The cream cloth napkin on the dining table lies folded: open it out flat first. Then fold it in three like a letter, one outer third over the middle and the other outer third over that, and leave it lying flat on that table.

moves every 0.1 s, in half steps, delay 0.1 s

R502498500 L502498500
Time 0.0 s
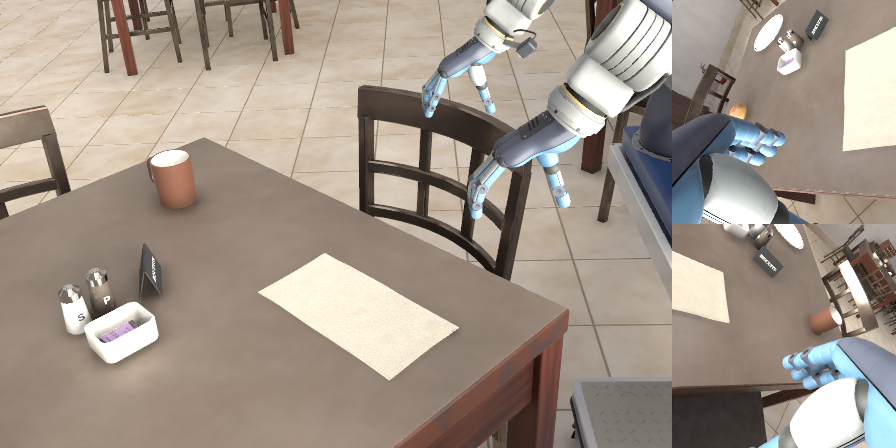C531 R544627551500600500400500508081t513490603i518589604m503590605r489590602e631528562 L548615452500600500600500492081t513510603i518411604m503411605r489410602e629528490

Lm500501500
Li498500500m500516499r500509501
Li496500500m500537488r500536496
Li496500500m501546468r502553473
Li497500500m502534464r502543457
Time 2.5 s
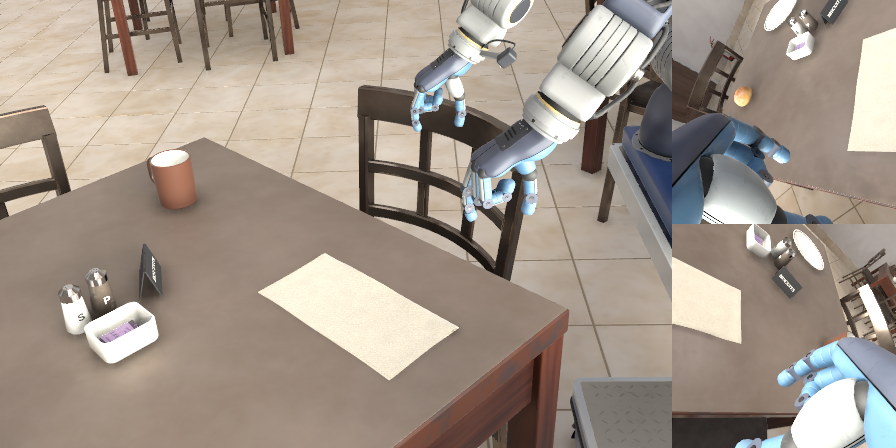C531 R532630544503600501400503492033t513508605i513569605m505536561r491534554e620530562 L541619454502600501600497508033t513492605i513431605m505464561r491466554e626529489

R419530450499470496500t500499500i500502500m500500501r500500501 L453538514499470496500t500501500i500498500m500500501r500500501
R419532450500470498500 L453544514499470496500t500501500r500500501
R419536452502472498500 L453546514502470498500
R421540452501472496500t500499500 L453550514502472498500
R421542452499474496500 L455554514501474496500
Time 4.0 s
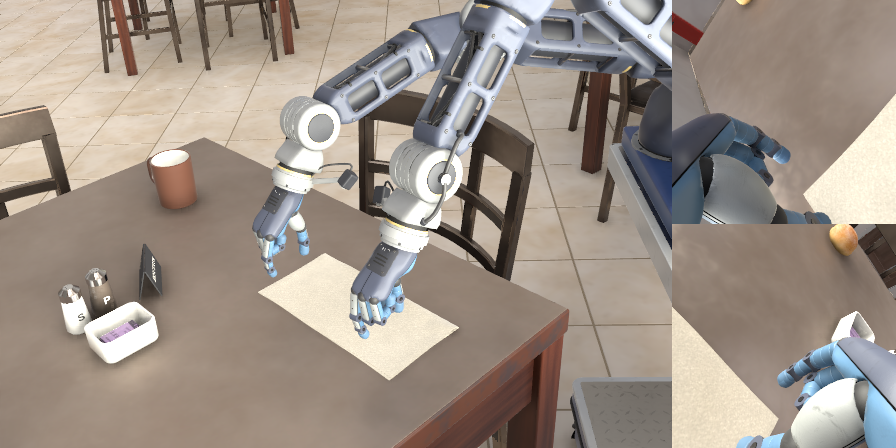C531 R470667506510599509426513434033t513508605i513571605m505536562r492534555e554598557 L505666465510599509574487566033t513492605i513429605m505464562r492466555e571557506

R485516492 L492522503
R495504495 L498508500
hold
R502496500500500500500
hold
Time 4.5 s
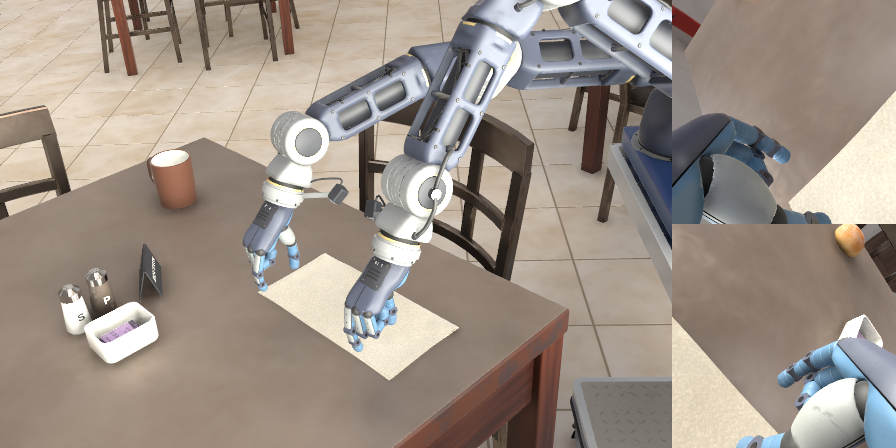C531 R467671504509599509427513432033t513508605i513571605m505536562r492534555e553608551 L503671465510599509573487567033t513492605i513429605m505464562r492466555e567562507

R502498502
hold
hold
R504496501 L504496501
hold
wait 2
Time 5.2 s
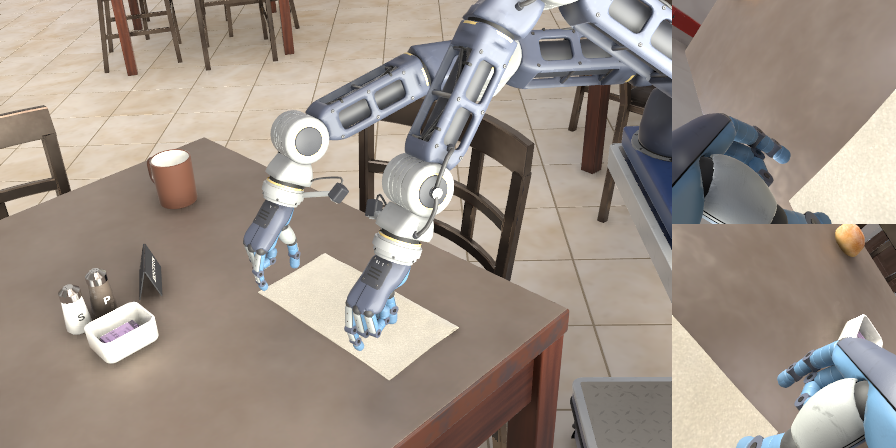C531 R467670504509599509427513432033t513508605i513571605m505536562r492534555e553608551 L503670465510599509573487567033t513492605i513429605m505464562r492466555e567562507

R502506502 L500506500
R500518502 L500518500
R500528502 L498528502
R500532502 L498530502
R502526502 L500528502
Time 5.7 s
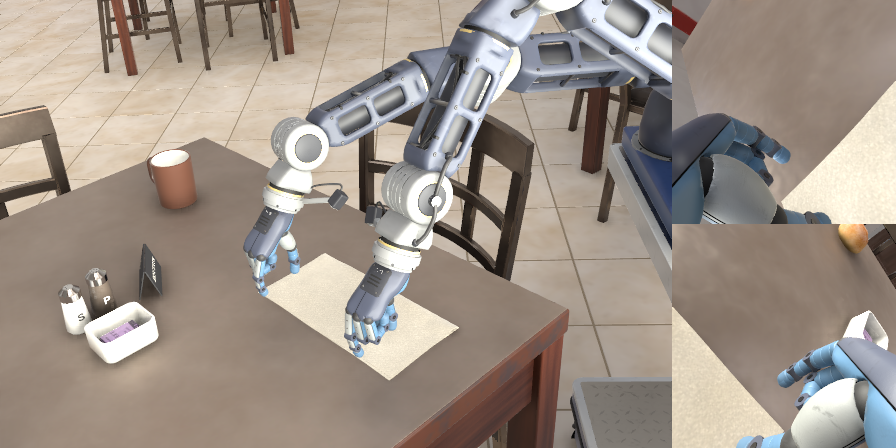C531 R467673504509599509427513432033t513508605i513571605m505536562r492534555e553610551 L503673465510599509573487567033t513492605i513429605m505464562r492466555e565564507

R502520500 L500520502
R502516502 L502516500
R502514500 L502512500
R502506502500502500500 L502506500
R504506501
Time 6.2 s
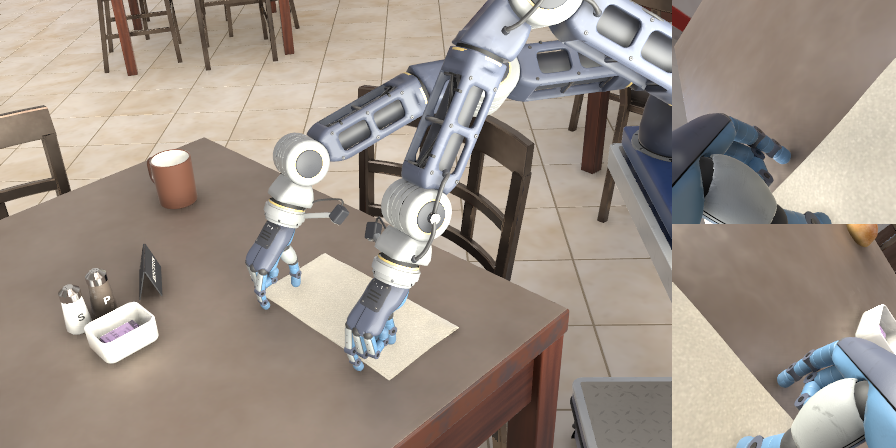C531 R466680505509599509427513432032t513508605i513570605m505536562r492534555e553614550 L502680466509599508573487567032t513492605i513430605m505464562r492466555e562568506

Ri499501500
hold
R504504501i499502500 Li500498500
R504500503 L504500501i500497500
R507494505 L506494503
R509494507 L509494507
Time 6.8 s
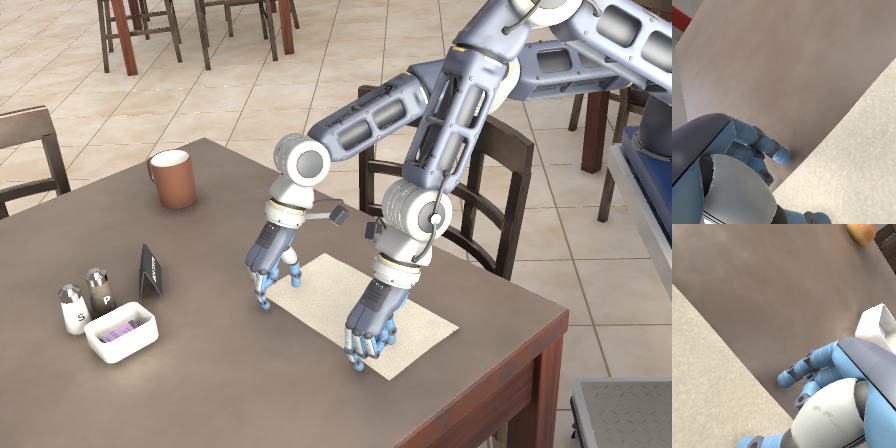C531 R467680505509599508427513433033t513508605i513571605m505536562r492534555e553614550 L502680466509599508573488567033t513492605i513430605m505464562r492466555e562568506

R511494509 L511496509
R511496507 L509496505i500501500
Ri501499500
L502498502
hold
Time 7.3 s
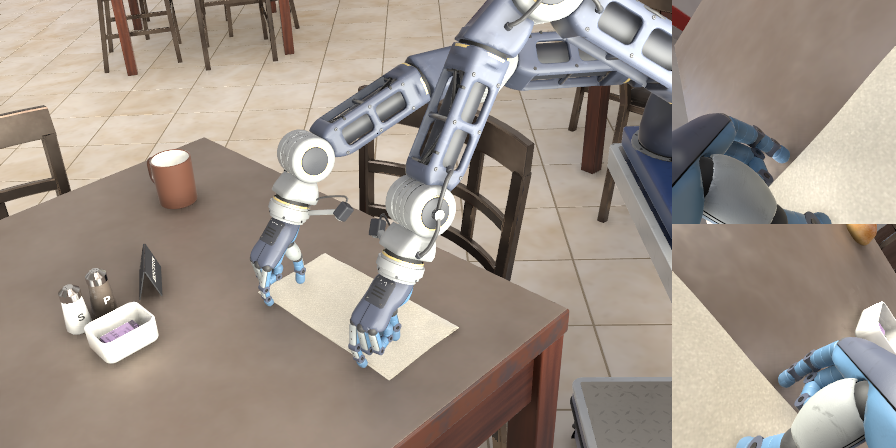C531 R468679506509599509427513433033t513508605i512571605m505536562r492534555e553610554 L504679467510599509573487567033t513492605i513429605m505464562r492466555e563567507

hold
hold
R502498500
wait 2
R504498501 L504498501
R506498503 L506498503
R509498507 L507498507
R511498509 L509498509
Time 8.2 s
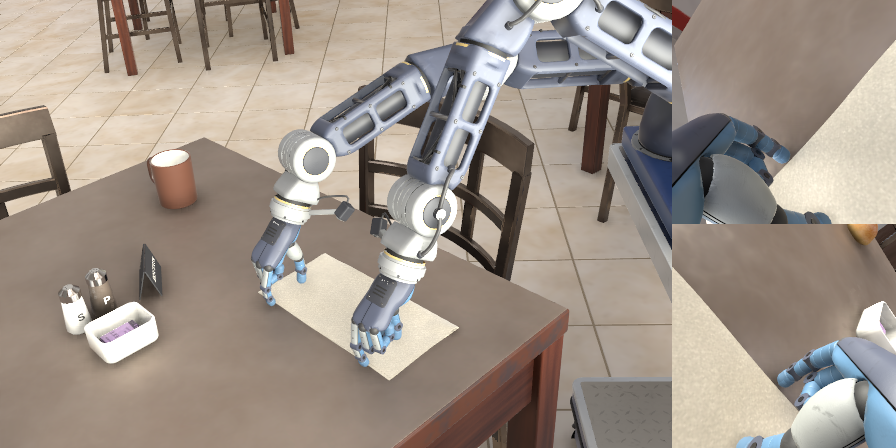C531 R469679506510599509427513433033t513508605i513570605m505536562r492534555e553609554 L505679468510599509573487567033t513492605i513429605m505464562r492466555e564566507

R511498509 L511498509
R511496509e501492522 L513498508
R513498508e501492522 L513498508
R514498512 L513498510
R513496510 L511496511
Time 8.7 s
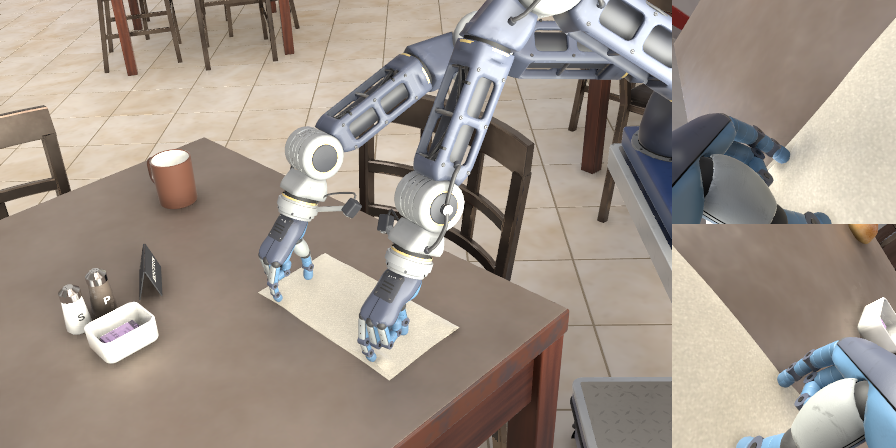C531 R472680509509599509427513433033t513508605i513571605m505536562r492534555e553605560 L508680470510599509573487567033t513492605i513429605m505464562r492466555e565565509

R511498511 L511496511
R509498507
hold
hold
R502498500
R500498498
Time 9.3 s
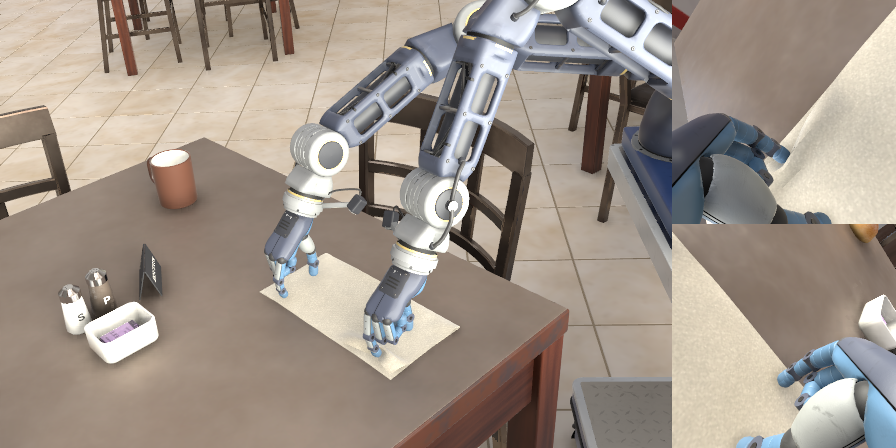C531 R473679511510599509427513433033t513508605i513570605m505536562r492534555e553602563 L509679472510599509573487567033t513492605i513429605m505464562r492466555e566564510

R491498489
R481496478
R477496475
R477498479
R486502488
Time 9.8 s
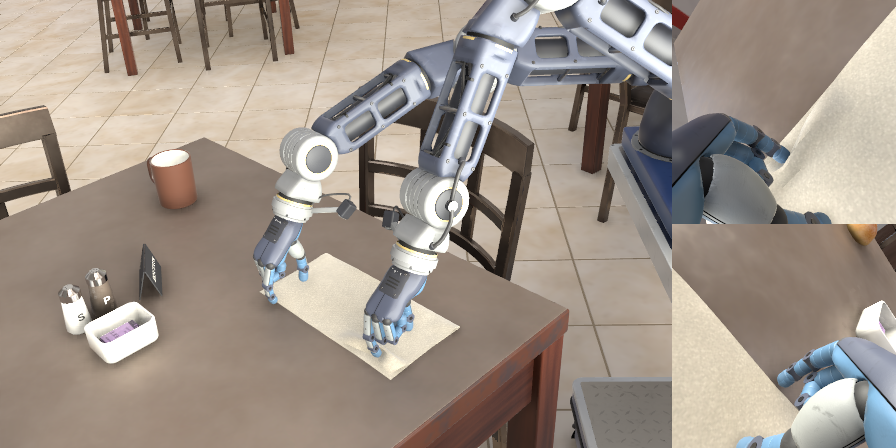C531 R469679506510599509427513433033t513508605i513570605m505536562r492534555e553608556 L509679472510599509573487567033t513492605i513429605m505464562r492466555e566564510

hold
R506498503
R509498507
R507498505
R504498501
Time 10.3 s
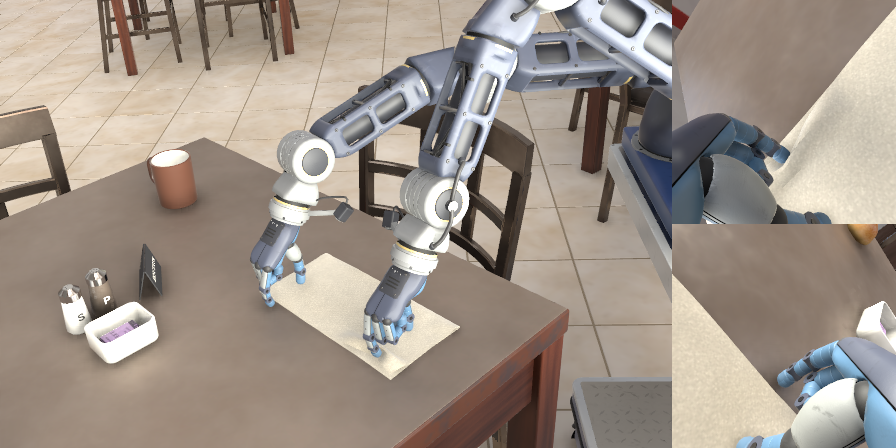C531 R468680506510599509427513433033t513508605i513570605m505536562r492534555e553611554 L509679472510599509573487567033t513492605i513429605m505464562r492466555e566564510

hold
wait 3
R504498503
R507498505
R509498507
R511498507
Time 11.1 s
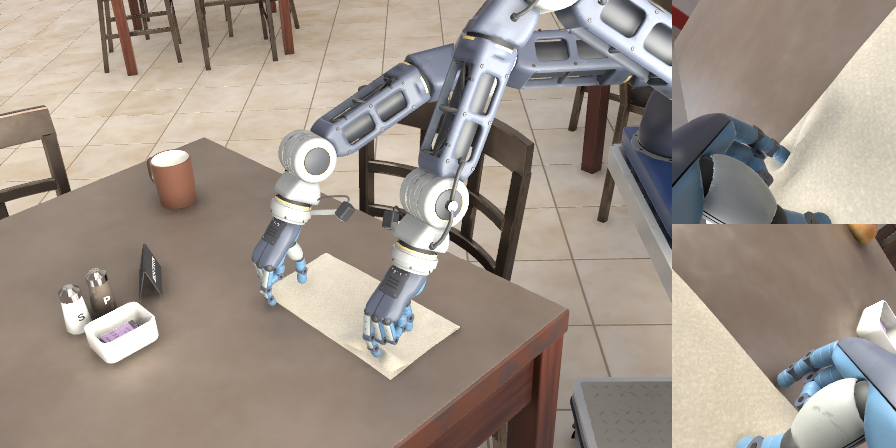C531 R469680507510599509427513433033t513508605i513570605m505536562r492534555e553609556 L509679472510599509573487567033t513492605i513429605m505464562r492466555e566564510

R511496509
R511496509
R513498510
R513498510
R513496510
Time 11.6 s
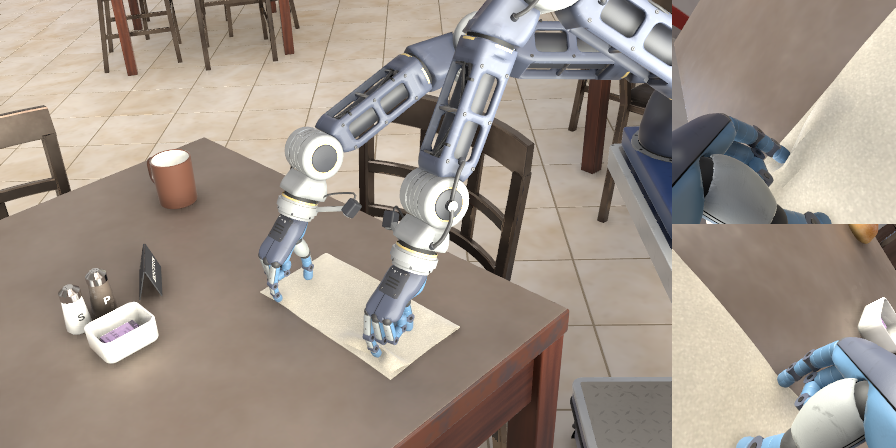C531 R472680509510599509427513433033t513508605i513570605m505536562r492534555e553605560 L509679472510599509573487567033t513492605i513429605m505464562r492466555e566564510

R513498510
R509498507
hold
hold
Rt500502500i500497500 Lt500498500i500503500
R502498500498500502500t500504500i500495500 L502500500498500502500t500496500i500506500
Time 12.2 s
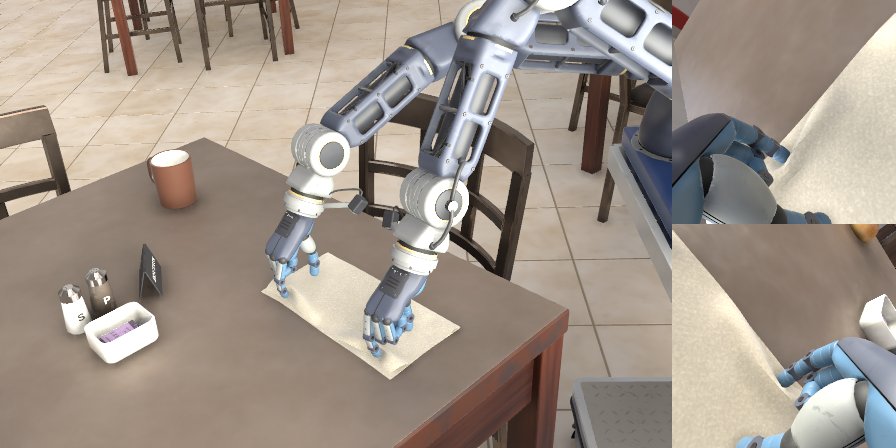C531 R474679511510599509427513433033t513508605i513570605m505536562r492534555e553601563 L509679472510599509573487567033t513492605i513429605m505464562r492466555e566564510

Rt500504500i500495500 Lt500496500
R500500500498500502500t500504500i500495500 L502500500498500502500t500496500i500505500
Rt500504500i500495500 Lt500496500i500505500
R502498500498500502500t500504500i500496500 L502498500498500502500t500496500i500505500
R502498500t500504500i500495500 Lt500496500i500505500
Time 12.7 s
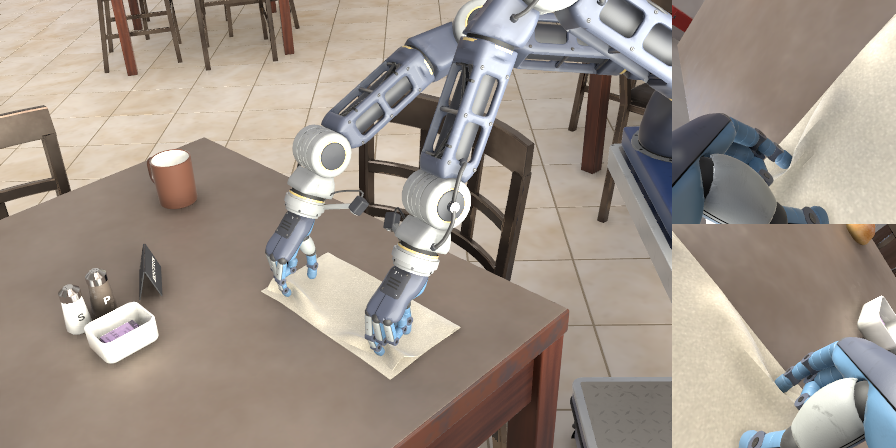C531 R474680511508599508427511433024t513513605i513563605m505536562r492534555e553601564 L509680472508599507573489567024t513487605i513436605m505464562r492466555e566565511

R502498500498500502500t500505500i500496500 L500498502498500502500t500496500i500504500
Rt499505500i499496500 L500500500t500495500i500504500
R502498500498500502500t499505500i499496500 L502500500498500502500t500495500i500505500
Rt500505500i500495500 Lt500495500
R500498500498500502500t500505500i500495500 L502498500498500502500t500495500i500505500
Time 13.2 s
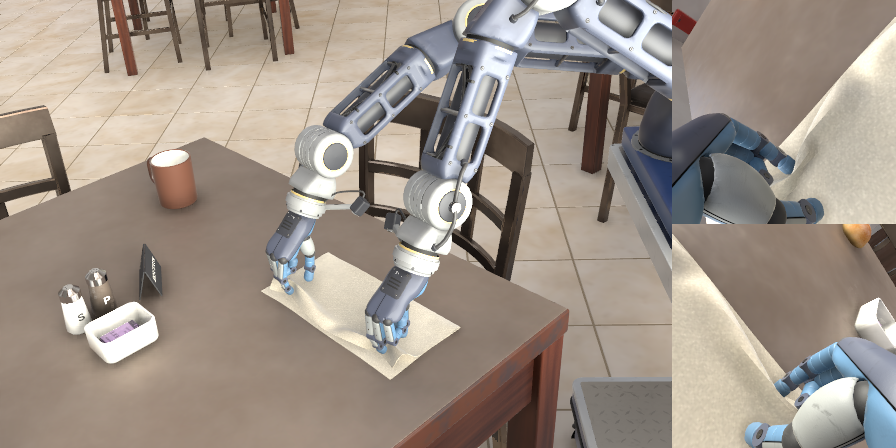C531 R474680511506600506427509433015t512520605i512557605m505536562r492534555e554601565 L509680472506600506573491568014t513480605i513443605m505464562r492466555e566565512

Rt500505500i500495500 Lt500495500i500505500
R502498500498500502500t500505500i500495500 L500498500498500502500t499495500i500505500
Rt500505500i501495500 Lt499495500i500505500
R502498500498500502500t500506500i501494500 L502498500498500502500t500495500i501505500
Rt500506500i501494500 Lt500494500i500505500
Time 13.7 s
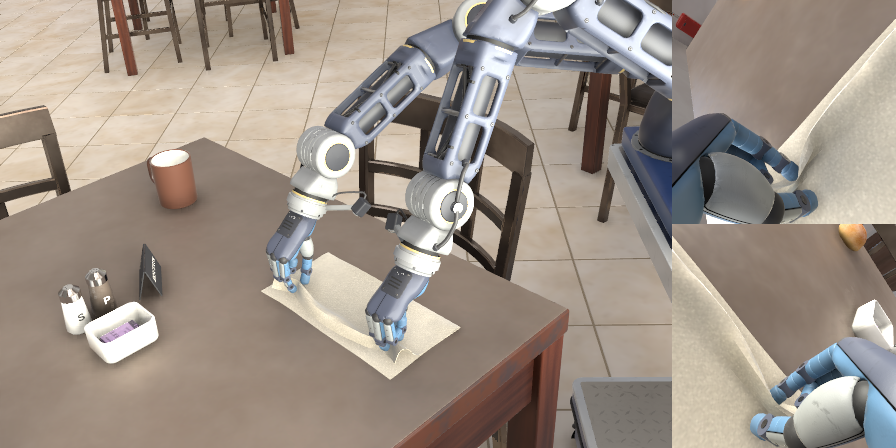C531 R473680510505600505426507433003t513527605i513550606m505536562r492534555e554601565 L509680472505600504573493568004t512473605i513450606m505464562r492466555e566565512

R500498500498500502500t500506500i501494500 Lt500494500i500506500
Rt500506500i501494499 L500496500t500494499i501506499
R500496500t500506499i501494498 L500494498498500502500t500494500i501506499
R500488498498500502500t500508499i501494498 L498488498497500504500t500493499i501506498
R499480496495500505500t501507498 L498480496495500505500t500492499i501507498
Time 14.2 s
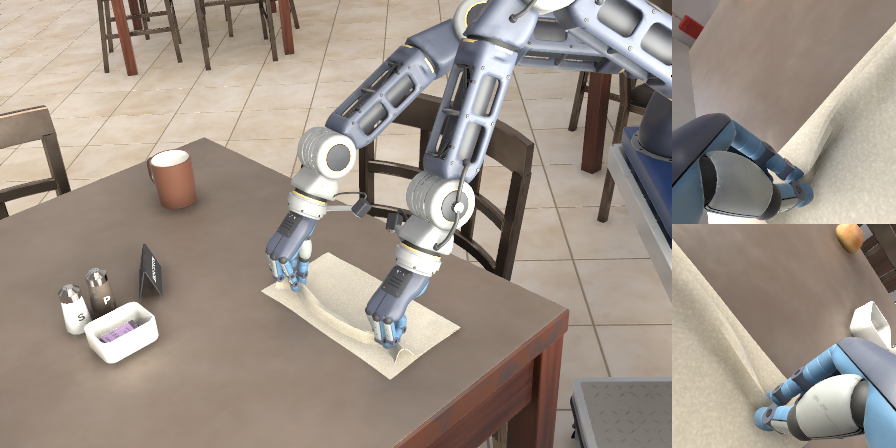C531 R473680510503600504426505432000t512533606i514545606m505536562r492534555e554601566 L508680471504600503573495568000t513467605i514455606m505464562r492466555e566565513

R495472493493500507500t501511496i501489496m500500498r500500498 L495474493493500507500t500492497
R491470491493500509500m500500497 L493472491493500509500t501488496i502510497m500500498r500500498
R495480493r500500497 L495482495t501486496i502512496m500500497
R500492498498500502500m500500497 L500492498498500502500r500500497
Rr500500498 Lm501500497
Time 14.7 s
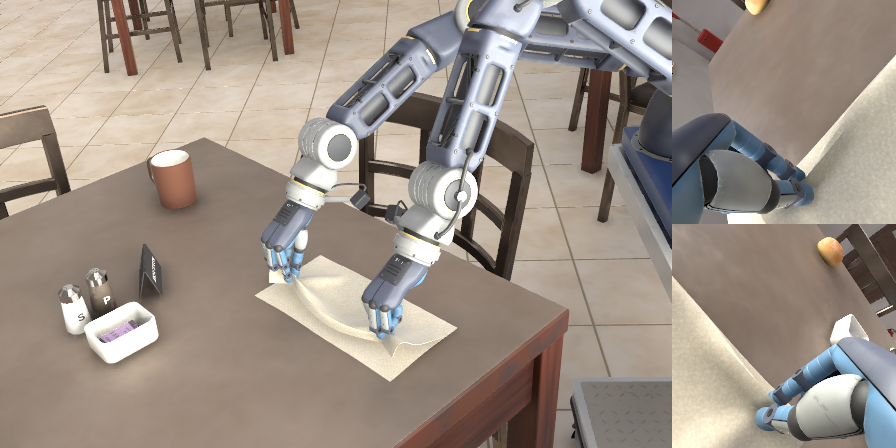C531 R471674508498600499426498432000t512533605i514544606m505536559r492534553e554598567 L507674470498600498574503568000t513467606i514456606m505464560r492466554e568563516

Rm500500497r500500498 Lr500500498
Rr500500498 Lm500500497r500500498
Rm500500498r500501498 Lr500500498
Rm500501498 Lm500500498r500500498
Rr500501499 Lm500499498r500499498
Rr500501499
hold
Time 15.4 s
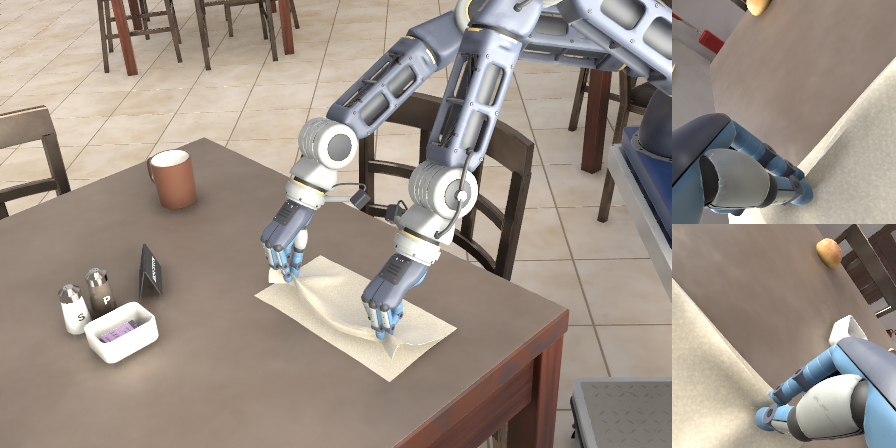C531 R471674508498600498426497432000t512533605i514544606m505537554r491535549e554598567 L507674469498600498574503568000t512466606i514455606m505463555r492465549e568563516

Lr500499499
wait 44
R500498498496500502500 L500498498496500502500
R498498496493500507500 L496498497493500507500
R493498493491500511500 L493500493491500511500
R486496488488500516500 L488498487488500514500
